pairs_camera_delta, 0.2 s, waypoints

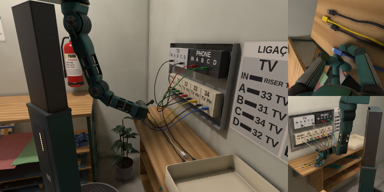R -32 134 1145, -7 48 88, 5 88 -47, 30, tips 0 30 106, 17 10 153, -17 10 152. Base. Camera 493, 1 -95 -30

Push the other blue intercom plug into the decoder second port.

position x=+1 y=+3 z=+1 rotation rx=+0.0 ry=+0.0 rz=-0.1 grip=+1 thumb thumb_x=+0 thumb_y=+0 thumb_z=+0 index index_x=+1 index_y=+1 index_z=+0 middle middle_x=-1 middle_y=+1 middle_z=+0 | base forward=+0 left=+0 turn_left=+0.0
